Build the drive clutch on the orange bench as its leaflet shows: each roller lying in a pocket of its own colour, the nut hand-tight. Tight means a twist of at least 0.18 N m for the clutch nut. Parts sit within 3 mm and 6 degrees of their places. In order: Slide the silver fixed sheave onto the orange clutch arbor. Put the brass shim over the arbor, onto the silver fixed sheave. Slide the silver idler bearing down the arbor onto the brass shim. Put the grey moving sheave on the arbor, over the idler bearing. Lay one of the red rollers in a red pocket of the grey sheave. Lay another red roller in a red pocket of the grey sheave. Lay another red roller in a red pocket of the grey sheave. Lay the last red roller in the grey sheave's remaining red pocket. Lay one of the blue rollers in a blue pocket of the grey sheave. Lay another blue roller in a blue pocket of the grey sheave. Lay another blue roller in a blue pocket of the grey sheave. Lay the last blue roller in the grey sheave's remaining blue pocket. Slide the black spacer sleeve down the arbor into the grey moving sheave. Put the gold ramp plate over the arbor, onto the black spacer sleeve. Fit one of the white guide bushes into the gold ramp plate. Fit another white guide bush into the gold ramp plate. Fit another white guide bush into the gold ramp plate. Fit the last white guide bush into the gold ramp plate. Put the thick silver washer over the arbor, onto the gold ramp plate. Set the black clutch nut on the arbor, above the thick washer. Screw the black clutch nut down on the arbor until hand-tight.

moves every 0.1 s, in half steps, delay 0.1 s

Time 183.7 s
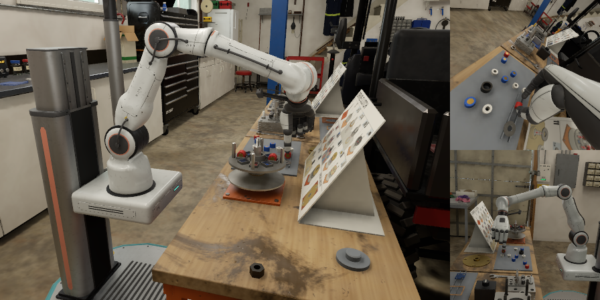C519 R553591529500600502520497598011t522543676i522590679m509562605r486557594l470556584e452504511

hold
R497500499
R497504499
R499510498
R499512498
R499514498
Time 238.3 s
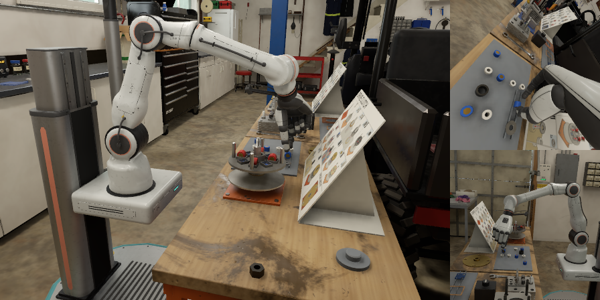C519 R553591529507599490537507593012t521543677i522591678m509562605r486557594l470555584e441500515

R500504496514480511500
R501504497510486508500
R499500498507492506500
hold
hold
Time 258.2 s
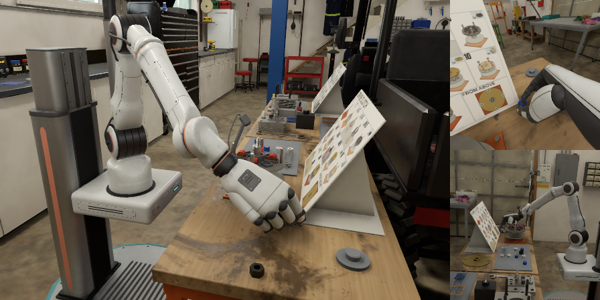C519 R539599424553577537558499419006t521546676i522585678m510562591r486559581l469559573e431500496

R483448501495498503500
R485424509486494509500
R488408517480492514500
R490402520475490518500
R492404526473490519500
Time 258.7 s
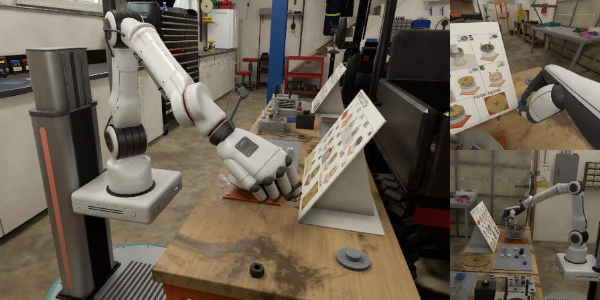C519 R535582425546584529561494421007t521546676i522585678m509564589r486560580l469560572e424497505

R493404528475490518500
R494416536475488518500
R494432549473486519500
R493450561472488520500
R492460568472488520500
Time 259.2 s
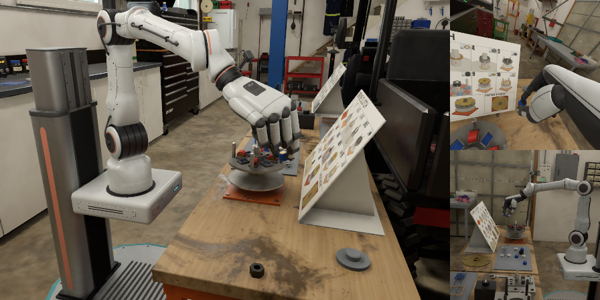C519 R532561435529595511570486430007t521546676i522585678m509564589r486560580l469560572e415496518

R494466573472488520500
R495470575474488521500
R501476579474488521500
R510488584474486521500
R518498591473486519500
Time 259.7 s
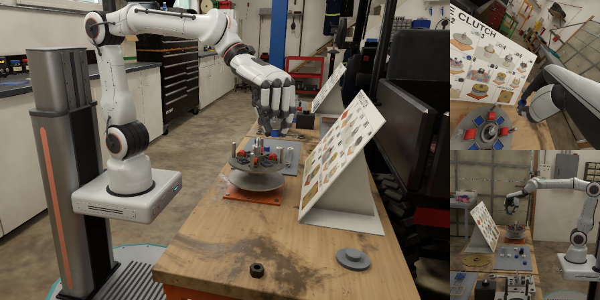C519 R530554453511598486580483442007t521546676i522585678m509564589r486560580l469560572e403497524

R524506595473488519500
R525510596473488519500
R526512598474488521500
R526512598474488521500
R528514597476488520500
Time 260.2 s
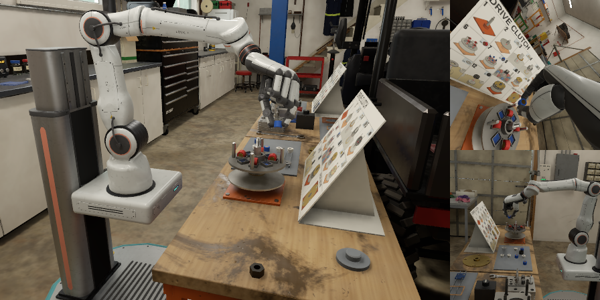C519 R535555477497592461588484455007t521546676i522585678m509564589r486560580l469560572e402497519

R527522596476488520500
R527532587478490519500
R527544582478490519500t502513497r499501499
R527554578479490516500
R526558576481492516500
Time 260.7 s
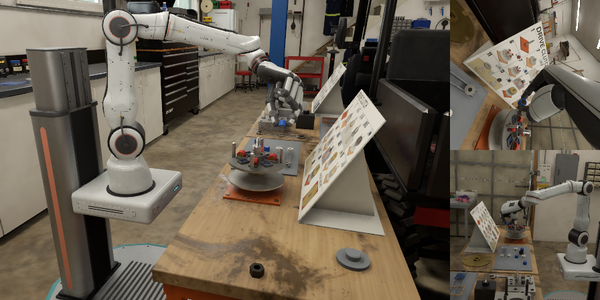C519 R541561498489580442594489466007t521547676i522585678m509564589r486561580l469560572e417496518

R526560576479492516500
R526558574479490516500
R526558574481490516500
R526558574480492514500
R526558571480492514500
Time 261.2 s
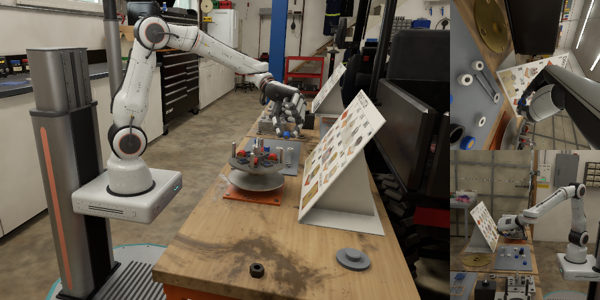C519 R549578520483563424597498476007t522547677i522585678m509564589r485561579l469560572e438499529

R520558557484492512500
R511560533490494507500
R505556515495496504500
R502542504
R497526499502500499500
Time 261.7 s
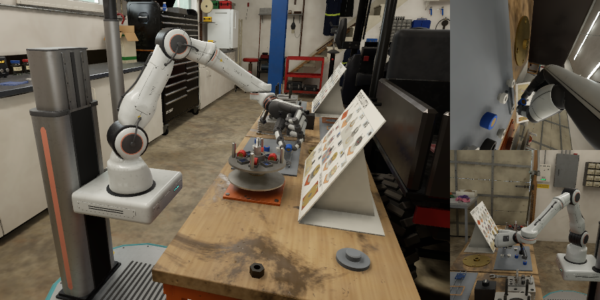C519 R554593531482552416598503481007t522547677i522585678m509564589r485561579l469560572e453507540

hold
R497500499
hold
hold
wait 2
R498498496
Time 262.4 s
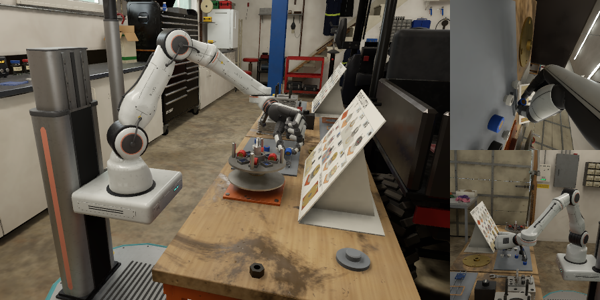C519 R553596531482553417598503481007t522547677i522585678m509564589r485561579l469560572e454508541

hold
R498498496
hold
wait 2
R497502499
R498506501
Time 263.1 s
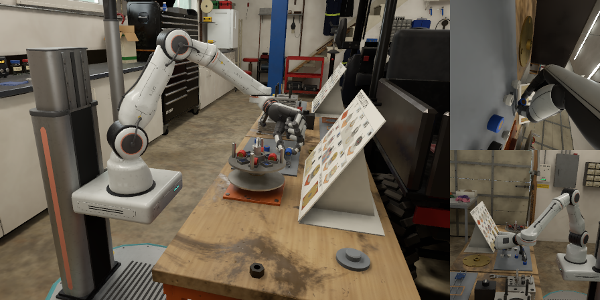C519 R553596531482553417598503481007t522547677i522585678m509564589r485561579l469560572e454508541

R500508500
R499508498
R497508499
R497508499503500501500
R497498499500500500500
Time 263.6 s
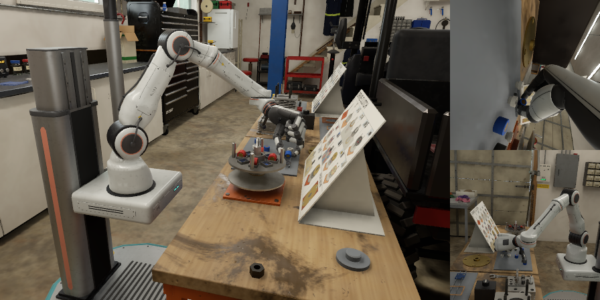C519 R553598531482553417598503481007t521547677i522585678m509564589r485561579l469560572e455509541

hold
hold
R499498498
hold
hold
Rt502512497i502489497
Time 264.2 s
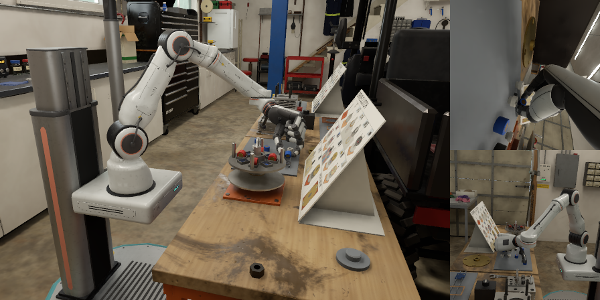C519 R553598531482552417598503481007t522547677i522585678m509564589r485561579l469560572e455509541

Rt501506499i501495499
Rt500499500i499500500
Ri500501500
R499498498t500499500i500502500
Rt500499500i500502500
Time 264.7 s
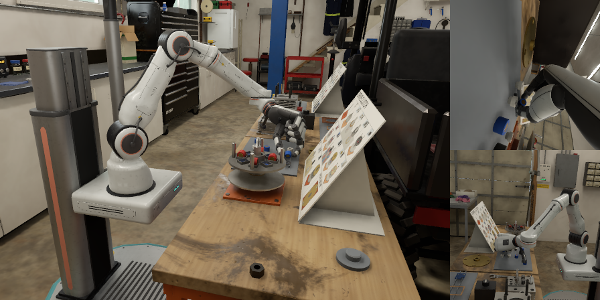C519 R554598531482552417598503481010t521544677i522587678m509564589r485561579l469560572e455509541

Rt500497500i499503500
Rt500496500i499503500
Rt500498500m500499502r500499502l500499502
Rm500501505l500500504
Rm500500507r500497508l500498505
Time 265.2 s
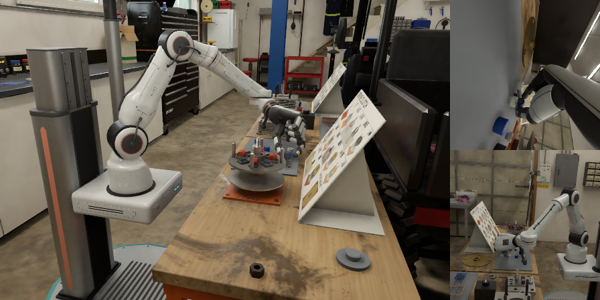C519 R554598531482552417598503481015t521541677i522591679m509563590r485560580l468559573e455509541

Rm500496508r500498506l501497508
Rm500498509
Rm500501506r500500503l501500504
Rm500502505r500500503l501500502
R497488499m500500503l501500502
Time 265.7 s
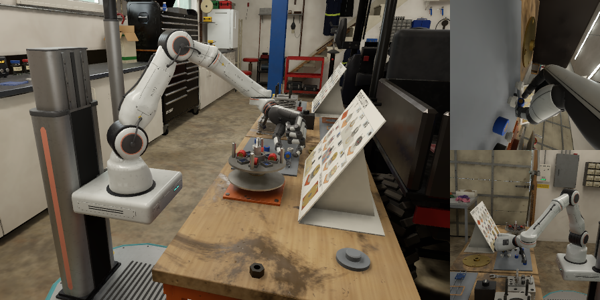C519 R554598531482552417598503481014t521541677i521591679m509562602r485558588l469556582e455509541

R497472499503500501500m500500502r500500503
R497464499505494502500m500500502r500500503l501499501
R497468499511486506500r500500503l501499501
R495478498515478509500r500499502
R494486496518474511500
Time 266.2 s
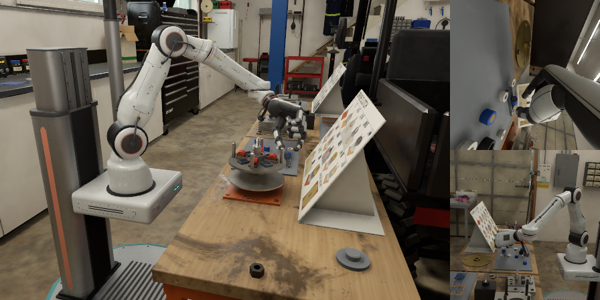C519 R554592531486556419599507488014t521541677i521591679m509562605r486558593l470555584e450506538

R494492496521472512500
R494492496522472510500
R494492496522472510500
R494492496523472511500
R496492495523472511500
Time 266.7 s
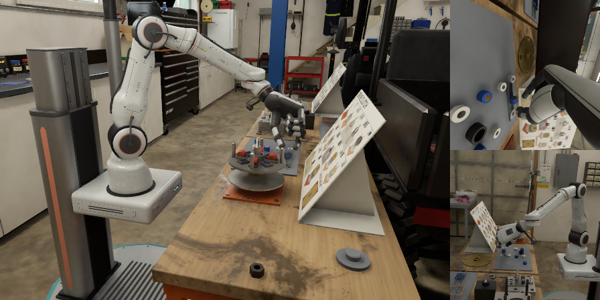C519 R553590531500569428597518517014t521541677i521591679m509562605r486557594l470555585e437499528

R496492495523472511500
R496494495523472511500
R497492495523472511500
R497492495522472510500
R497494495522472510500
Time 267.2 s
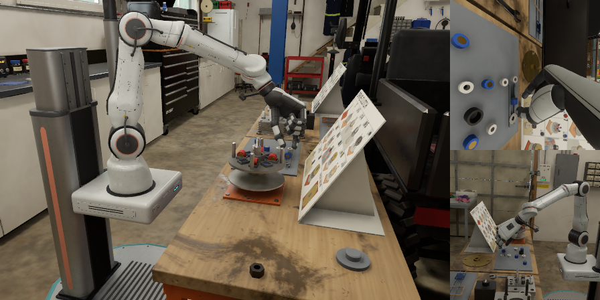C519 R553589531508582443586523546014t521541677i521591679m509562605r486557594l470555585e427497521

R498496492523472511500
R500498491524472513500
R499500494523472511500
R499502494521472512500
R499502494521472512500
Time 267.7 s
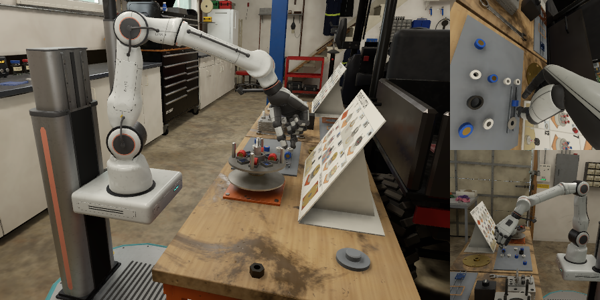C519 R553590530512592463568520571014t521541677i521591679m509562605r486557594l470555585e426496519

R501502493522472514500
R502502495522472514500
R502502495522472514500
R499504494522472514500
R499504494522472514500
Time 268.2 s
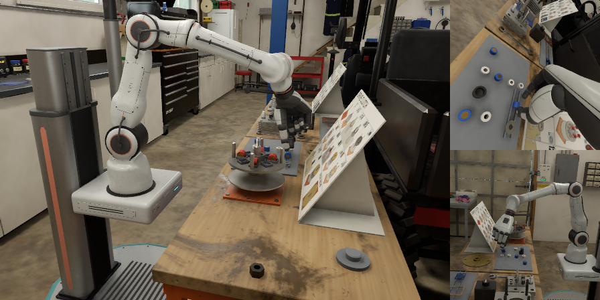C519 R553590529509598481546512588014t521541677i521591679m509562605r486557594l470555585e436498516

R500504496521474512500
R500504496518476511500
R500504496516480510500
R501502497510486508500
R499500498505492506500
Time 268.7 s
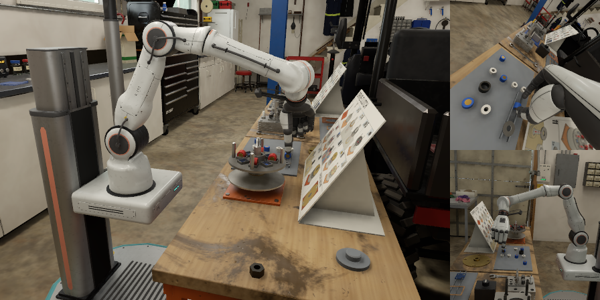C519 R553591529502600500523500597014t521541677i521591679m509562605r486557594l470555585e450503512

hold
R497500499501500502500
hold
hold
hold
R498500496
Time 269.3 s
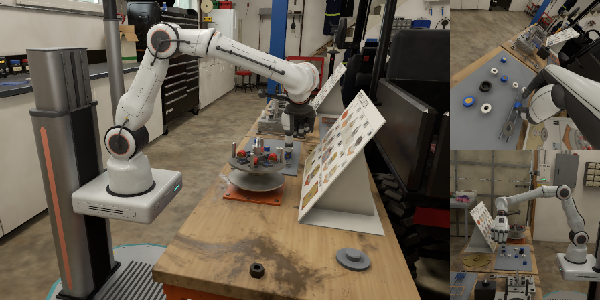C519 R554592529500600502520498598014t521541677i521591679m509562605r486557594l470555585e453505511

R498504492
R498506490501502497500
R497508493
R498508496
R499510498
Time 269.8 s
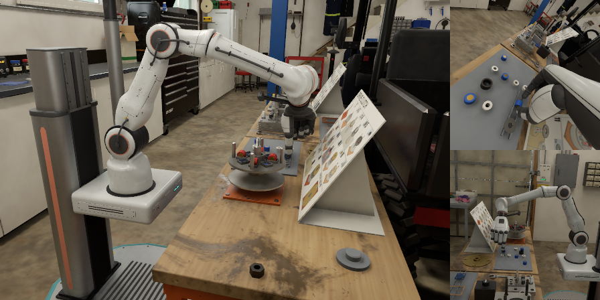C519 R554593527501600503521497598014t521541677i521591679m509562605r486557594l470555585e453505511

R497510499
R497508499
R497504499500500500500
R497502499
hold
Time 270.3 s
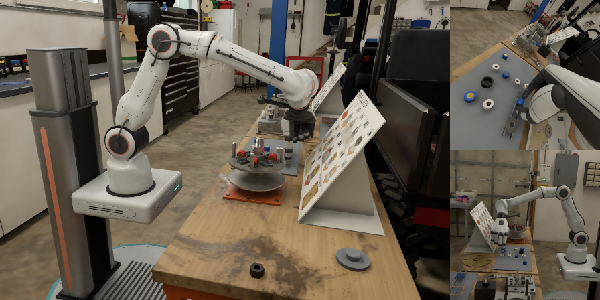C519 R554596527500600503521497598014t521541677i521591679m509562605r486557594l470555585e454505510

hold
Rt500502500i500497500
Rt500507500i501493500
Ri501493500
Rt500506500i501493500
Rt500506500i501493500
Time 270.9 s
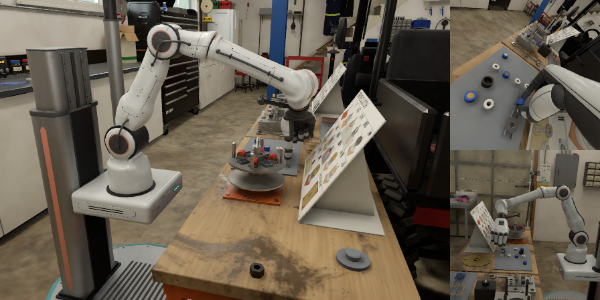C519 R554596527500600503521497598006t521547677i522585679m509562605r486557594l470555585e454505510

Rt500504498i500495498
Rt501508497i501491497m500500497r500501497l500501497
Rt501513495i502487495m500499495r500500496l501500496
Rt501514496r500500496l501501496
Rm500500495r500500496l501501496
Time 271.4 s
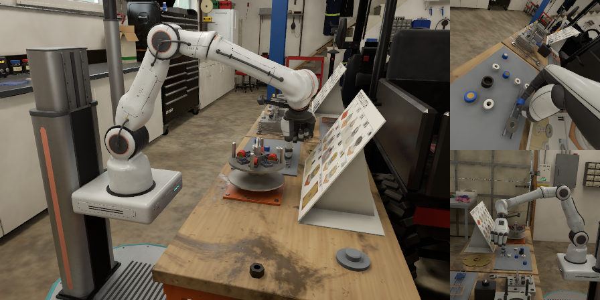C519 R554596527500600503521497598003t521548677i522583678m509562603r486557591l470556582e454505510

Ri502487496m500500495r500501496l501501496
Rr500501496
Rm500500496r500501496l500501497
Rm500500496r500501496l500501497
hold
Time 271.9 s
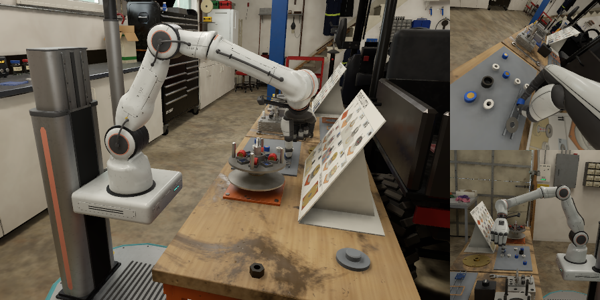C519 R554596527500600503521497598002t521548677i522582678m509562596r486558585l470557577e454505510

Rm500500496r500501497l500501497
R497486499
R497466499m500501497r499502498l500501498
R495446489501504502500
R489434476505510506500m500502498r499502499
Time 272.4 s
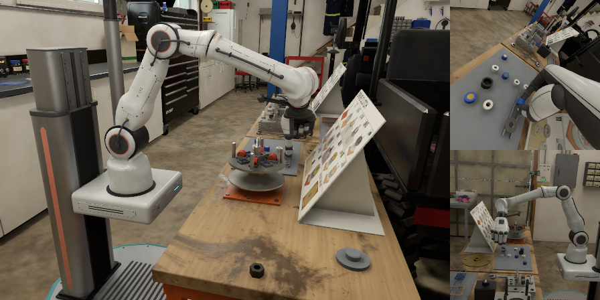C519 R554593527500600503521497598003t521548677i522582678m510563591r486559581l469559573e453505510

R483434459509518509500
R477440447510526513500
R476446438512530516500
R476450438513530518500
R475450437510530517500
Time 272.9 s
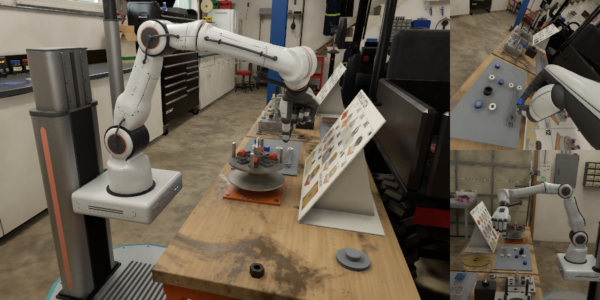C519 R549577516493599511539492592004t521548677i522582678m510565589r485561580l469559572e447503507

R475450437510530517500
R473450437512530516500
R473450437512530516500
R473456433509526515500
R474466426509522514500
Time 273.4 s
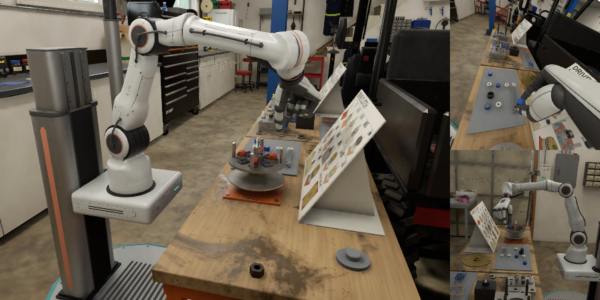C519 R542564502484595525563490577004t521548677i522582678m510565589r485561580l469559572e443501503

R475480417508520512500
R476492410507518510500
R474500406505516511500
R474500406505514511500
R474500406505514511500
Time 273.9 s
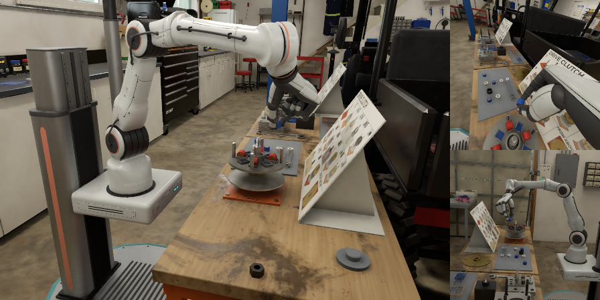C519 R535557478480591537579492560004t521548677i522582678m510565589r485561580l469559572e443503495

R477500407506514508500
R478510420505512506500
R480526437503510507500
R485546463501506506500
R490562489499502503500
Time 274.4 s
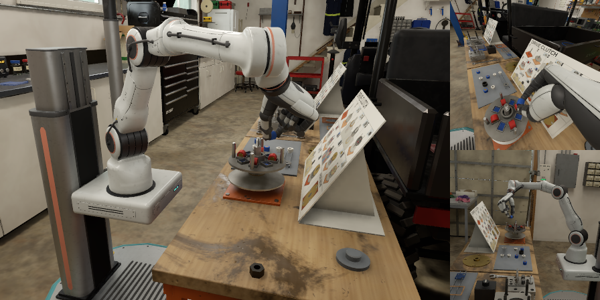C519 R529559456479587545587495549004t521548677i522582678m510565589r485561580l469559572e446509483

R494562505
R496546506
R498524505
hold
hold
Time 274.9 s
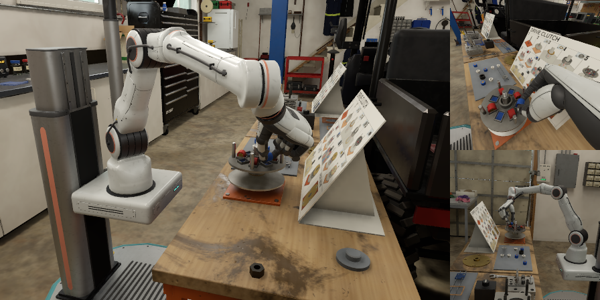C519 R527573455478586546588496548004t521549677i522582678m510565589r485561580l469559572e446509483

R498498501
hold
hold
R499498503t503513497r500501499
hold
hold
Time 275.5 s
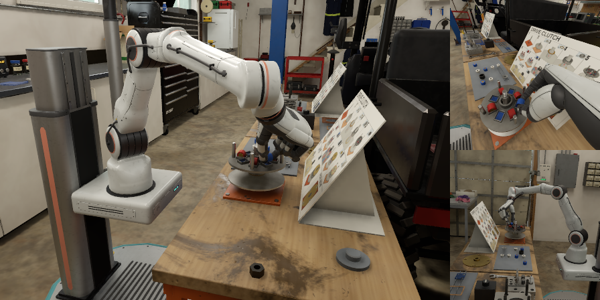C519 R528573455479587545588497548004t521549677i522582678m510565589r486561580l469559572e446509483

hold
hold
R497500503
R497502503
R497502503
R496502502
